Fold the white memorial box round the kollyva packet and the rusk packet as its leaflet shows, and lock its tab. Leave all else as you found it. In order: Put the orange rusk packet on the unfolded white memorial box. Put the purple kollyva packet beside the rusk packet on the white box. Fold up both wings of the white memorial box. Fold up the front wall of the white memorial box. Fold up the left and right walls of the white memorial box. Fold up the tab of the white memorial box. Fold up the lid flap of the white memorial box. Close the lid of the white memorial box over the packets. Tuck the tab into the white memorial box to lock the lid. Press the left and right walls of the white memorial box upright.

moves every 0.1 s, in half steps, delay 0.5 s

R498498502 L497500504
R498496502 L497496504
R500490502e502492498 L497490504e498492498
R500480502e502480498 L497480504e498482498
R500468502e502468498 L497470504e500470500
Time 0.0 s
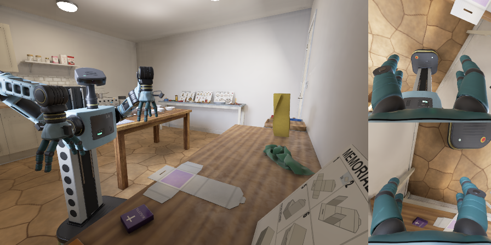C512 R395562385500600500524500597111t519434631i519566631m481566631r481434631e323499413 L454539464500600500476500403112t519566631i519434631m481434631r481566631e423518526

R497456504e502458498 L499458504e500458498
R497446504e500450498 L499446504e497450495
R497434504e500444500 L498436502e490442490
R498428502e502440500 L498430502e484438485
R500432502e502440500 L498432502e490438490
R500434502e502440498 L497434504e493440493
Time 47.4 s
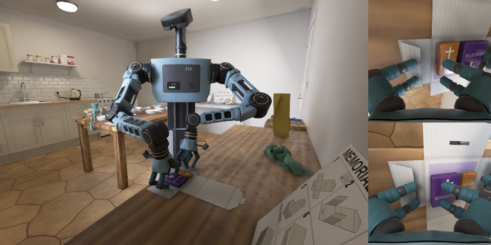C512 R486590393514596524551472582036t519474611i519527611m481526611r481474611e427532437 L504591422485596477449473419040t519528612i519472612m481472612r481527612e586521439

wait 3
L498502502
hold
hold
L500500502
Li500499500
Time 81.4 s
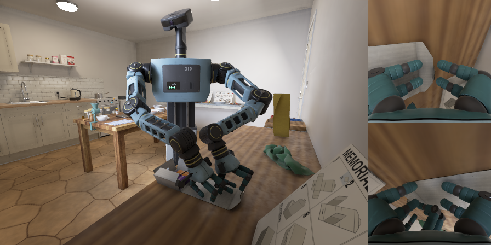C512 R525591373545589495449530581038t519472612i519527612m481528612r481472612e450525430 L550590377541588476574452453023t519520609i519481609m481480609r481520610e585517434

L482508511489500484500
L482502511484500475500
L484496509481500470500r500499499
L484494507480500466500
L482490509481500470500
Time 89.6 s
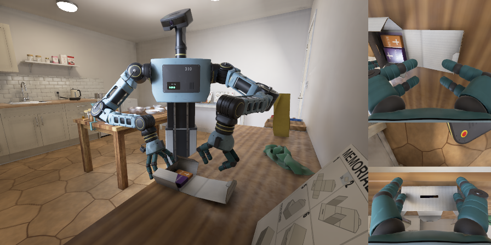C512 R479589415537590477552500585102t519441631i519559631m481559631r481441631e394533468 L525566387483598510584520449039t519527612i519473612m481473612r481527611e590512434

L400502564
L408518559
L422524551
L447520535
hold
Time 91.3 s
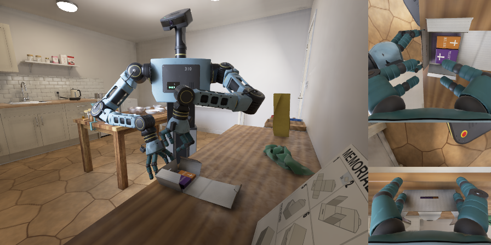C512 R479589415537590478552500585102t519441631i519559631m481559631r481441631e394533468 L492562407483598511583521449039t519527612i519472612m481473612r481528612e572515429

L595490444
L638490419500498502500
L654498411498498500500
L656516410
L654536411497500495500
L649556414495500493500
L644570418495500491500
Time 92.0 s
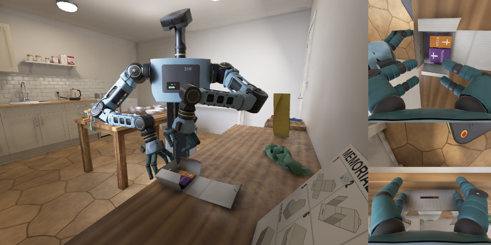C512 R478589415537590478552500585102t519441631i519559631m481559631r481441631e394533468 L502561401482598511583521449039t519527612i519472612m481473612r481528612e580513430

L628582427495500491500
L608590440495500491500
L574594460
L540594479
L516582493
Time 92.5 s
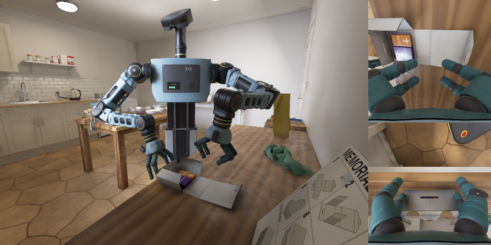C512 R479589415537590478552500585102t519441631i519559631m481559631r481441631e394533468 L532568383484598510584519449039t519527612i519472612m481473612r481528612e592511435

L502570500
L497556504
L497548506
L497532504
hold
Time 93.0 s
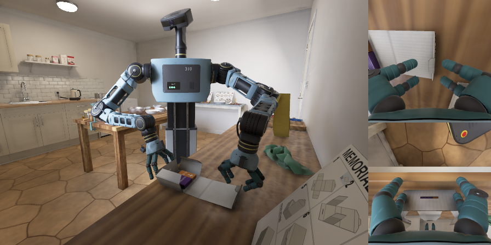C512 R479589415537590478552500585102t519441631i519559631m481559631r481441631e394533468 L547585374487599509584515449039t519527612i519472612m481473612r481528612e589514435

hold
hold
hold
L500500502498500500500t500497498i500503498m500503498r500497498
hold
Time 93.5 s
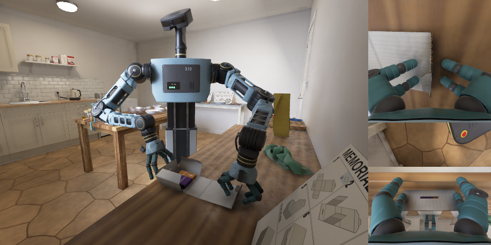C512 R479589415537590478552500585102t519441631i519559631m481559631r481441631e394533468 L546594374488599508585515449039t519527612i519472612m481473612r481528612e586517436

Lt500498498i500503498m500503498r500497498
L500498502t500497498i500503498m500503498r500497498
Lt500497499i500503499m500503499r500497499
L500496502t500495500i500504499m500504499r500497499
L498486502495500493500t500495500i500505500m500505500r500495500
L497472504490500486500t500495500i500505500m500505500r500495500
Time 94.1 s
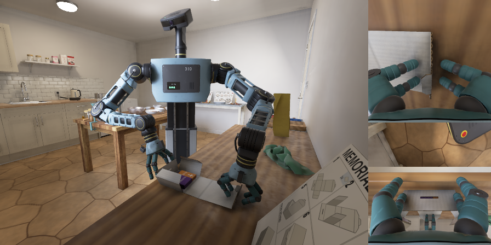C512 R479589415537590478552500585102t519441631i519559631m481559631r481441631e394533468 L546594374488599507585514448032t519524609i519476610m481476610r481525610e586517436

L493454507486500475500t500495500i500505500m500505500r500495500
L488442508481500470500t500495500i500505500m500505500r500495500
L484438509481500468500t500495500i500505500m500505500r500495500
L484442511481498468500t500501500i500505500m500505500r500495500
L481444513483498471500t500502500i500505500m500505500r500495500
L481446515483500471500t500502500i500505500m500505500r500495500
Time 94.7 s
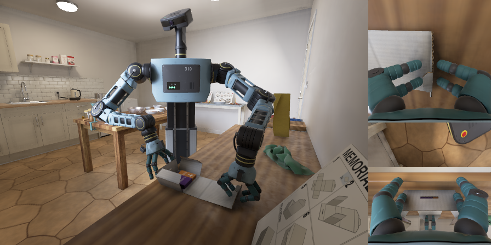C512 R479589415537590478552500585102t519441631i519559631m481559631r481441631e394533468 L546591375494600503585507448019t519517609i519482609m481482609r481519609e588516436

L473438518481500468500i500505500m500505500r500500499
L463432524478500462500i500505500m500501500r500501499
L454426529477500459500i500505500m500499500
Rr500499500 L450428532477500459500t500497498i500503497m500504497r500494497e448474462
L445434533478500462500t500492495i500508492m500511492r500486492e440460457
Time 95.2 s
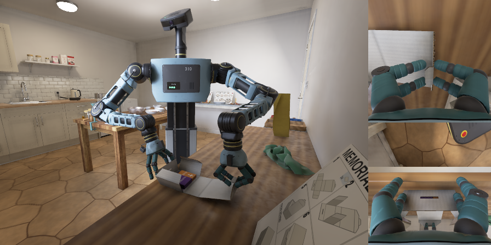C512 R479589415537590478552500585102t519441631i519559631m481559631r481441631e394533468 L543581376513599492585485449011t519515609i519488609m481488609r481513610e589512434

L445440535480500464500t500489491i500513486m500517486r500481485e435450454
L445448537482500466500t500491493i500513487m500514487r500484486e427446455
Rr500500499 L447456535483500471500i500512489m500512489e427454463
L461470526490500478500t500495496i500511490r500485488e442464474
L479482515494500487500e464480486
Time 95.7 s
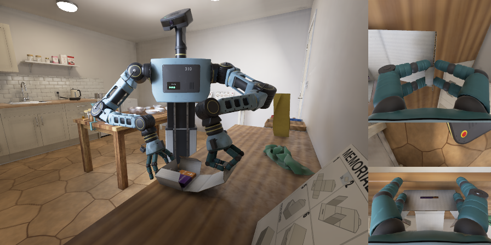C512 R479589415537590478552500585102t519441631i519559631m481559631r481441631e394533468 L537568380536590477578457453003t519514608i519494608m481492608r481512609e582508428

hold
L499498504
Rr500500501
hold
hold
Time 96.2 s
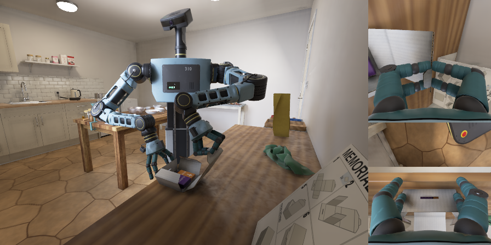C512 R479589415537590478552500585102t519441631i519559631m481559631r481441631e394533468 L527559386553578467567438460000t519509605i519497605m481496605r481508606e570500422

hold
Lt500497498i500506495m500506495r500492494
Lt500500501i500500499m500500499r500499500
Lt500502500i500498500m500498500r500502500
Lt500504500i500496500m500496500r500504500
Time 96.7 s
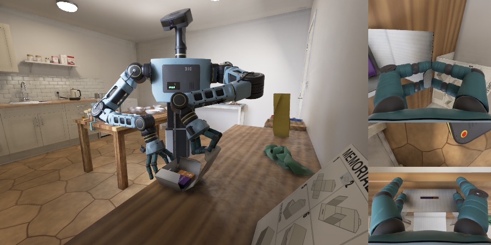C512 R479589415537590478552500585102t519441631i519559631m481559631r481441631e394533468 L527558386554577467567437460000t519509605i519497605m481496605r481508606e570499422

Lt500511501i500486501m500486501r500511501
L502498502t500522510i500472507m500472507r500523507
Rr500500499 Lt500526520i500466522m500466522r500541521
Lt500523521i500472522m500472522r500530521
Lt500514514r500515514
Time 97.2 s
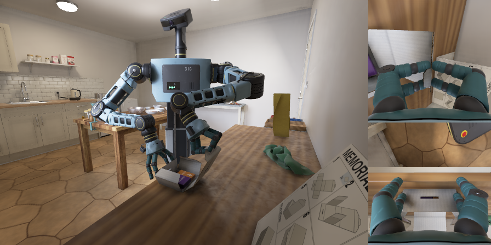C512 R479589415537590478552500585102t519441631i519559631m481559631r481441631e394533468 L527558386554577467566437460002t519512606i519494606m481494606r481511607e570499422

Lm500493506
Lr500498502
Li500499501
hold
hold
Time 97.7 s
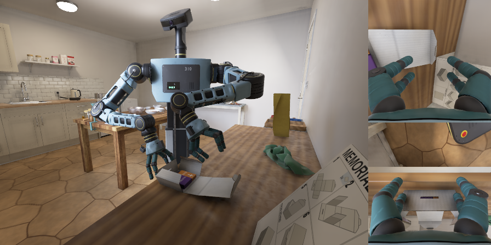C512 R479589415537590478552500585102t519441631i519559631m481559631r481441631e394533468 L527558386554577467566437460073t519545630i519456630m481455630r481548630e570499422

L511492496505500509500e518486501
L529476485512500522500e550464505
L556468469520500536500e586458517
L581474455527500545500e608464531
L601486443530500550500
L608500438531500552500
L608512438530500552500e581512549
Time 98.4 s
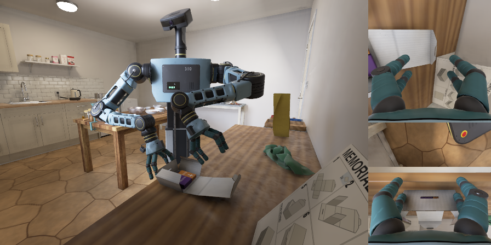C512 R478589415537590478552500585102t519441631i519559631m481559631r481441631e394533468 L528557385551580468568440459075t519546631i519454631m481454631r481546631e572498422

Rr500500501 L601528443526500549500
L592542447525500545500
L583554454521500540500
L565550463517500533500
L540536479
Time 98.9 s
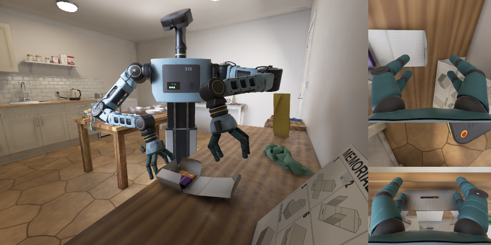C512 R479589415537590478552500585102t519441631i519559631m481559631r481441631e394533468 L545555375523597487582474450075t519546631i519454631m481454631r481546631e592493429

hold
hold
L502500502500500500500
hold
hold
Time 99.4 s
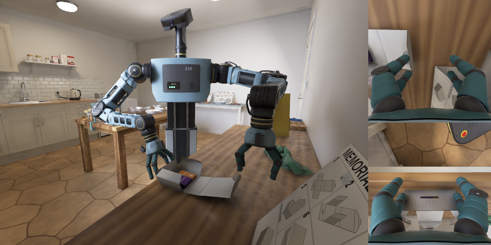C512 R479589415537590478552500585102t519441631i519559631m481559631r481441631e394533468 L560565366496600502585505448075t519546631i519454631m481454631r481546631e596498433

hold
L480508521t500493492i500512487m500512486r500488487
L463518538502500500500t500487484i500515483m500515483r500485484
L448528556t500485483i500515483m500515483r500485483
L443532559t500489487i500510488m500510488r500490488
L448534556502500502500t500491492i500508493m500509493r500492492
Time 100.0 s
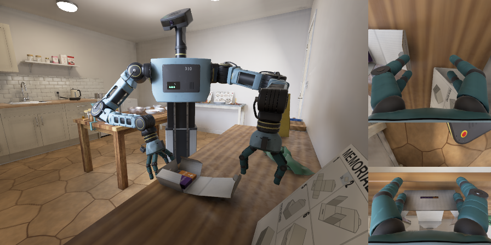C512 R479589415537590478552500585102t519441631i519559631m481559631r481441631e394533468 L560565366495600502585505448075t519546631i519454631m481454631r481546631e596499433

L455538549t500492496i500508496m500508496r500492496
L472544534505500507500t500491498i500509498m500509498r500491498
L487548518507500509500t500490499i500508499m500511499r500491499
L501550504513500520500t500497499i500502499m500502499r500496499
L511550496517500529500t500496497i500507496m500506496r500493496
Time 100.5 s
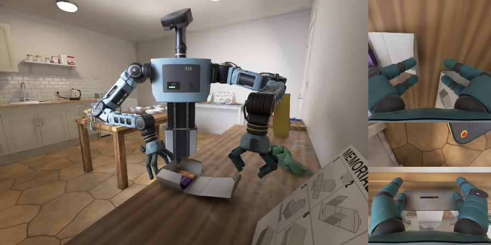C512 R479589415537590478552500585102t519441631i519559631m481559631r481441631e394533468 L552569373496600503585505448039t519528612i519473612m481473612r481528613e597501435

L513550494520500536500t500495500i500505500m500505500r500495500
L513548494520500538500t500496501m500504501
L511546496518498536500t500500501i500500501m500500501r500500501
L506542499517498531500t500495497i500509495m500508495r500491495
L502534500t500491493i500514490m500513490r500486490
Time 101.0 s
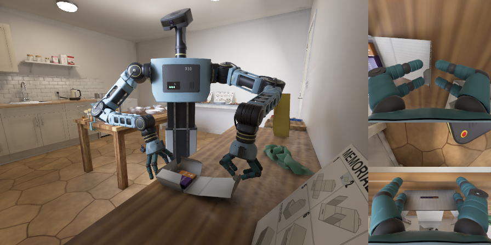C512 R479589415537590478552500585102t519441631i519559631m481559631r481441631e394533468 L548578378489599508585513449019t519517609i519482609m481483609r481518609e596506436

L499526504506500511500t500492495m500512492
L497520506502500502500t500503503i500496504m500495504r500505504
L497516506i500493506
L495516505499500496500t500504504m500495504
L493516505t500503503r500505504
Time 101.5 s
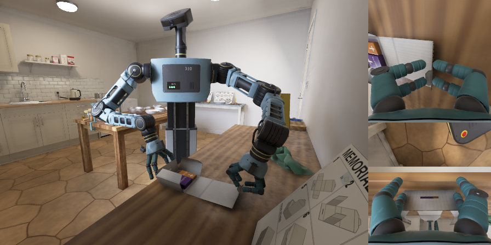C512 R479589415537590478552500585102t519441631i519559631m481559631r481441631e394533468 L550587377466592521579540453004t519510607i519490607m481490607r481509607e590512435

L495516503497500495500
L495514503r500503503
L497510504
L497506504498500498500r500502502
hold
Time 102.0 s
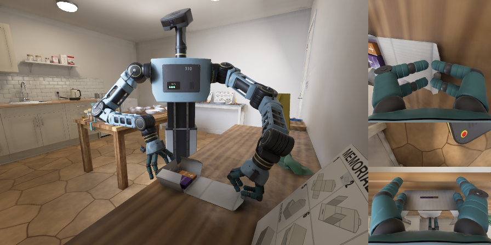C512 R479589415537590478552500585102t519441631i519559631m481559631r481441631e394533468 L549591378465591522578542453006t519511609i519489609m481489608r481510608e588513434

Lt500500499
Lt500499499
hold
R495496503501500504500t500505500i500495500m500494500r500505500 Lr500501501
R480478513512496522500t500511500i500489500m500488500r500511500
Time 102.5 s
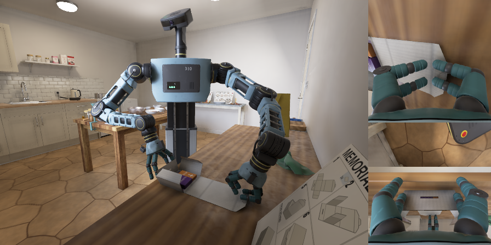C512 R479589415537590478552500585102t519441631i519559631m481559631r481441631e394533468 L548593378466592521579540453008t519512610i519489609m481489609r481512609e588514435

R464456522519488542500t500511500i500489500m500488500r500511500
R468444519514458547500t500510499i500490500m500488497r500510500 Lr500500501
R486444508503426543500t500511491i500490492m500488489r500510493
R507456495493398531500t500512486i500489488m500485484r500511488
R519468487486386524500t500515483i500484482m500485484r500516482
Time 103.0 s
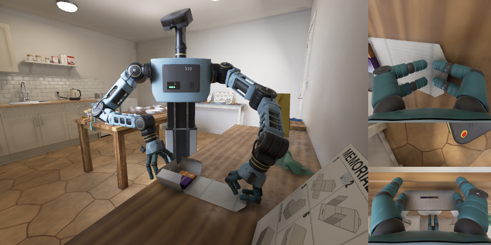C512 R478588415536591478552500585096t519444632i519556632m481556631r481443632e394533468 L548594378467592520579539452007t519511609i519489609m481489609r481512610e588514435

R525476482483380517500t500509491i500489490m500495495r500512489
R528480480483380513500t500504499i500492497m500494498r500508497 Lr500501500
R532480477484380511500t500503497i500496495m500497496r500504495
R539480472482382509500t500505497i500494497m500493496r500506497
R565478453481392507500t500511494i500485493m500485493r500515493
